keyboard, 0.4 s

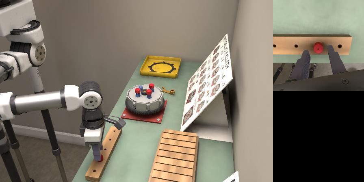R -143 628 636, 0 100 0, -2 0 -100, 36. Base. Camera 685, -2 53 85, 100 3 0

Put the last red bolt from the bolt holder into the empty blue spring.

> f5
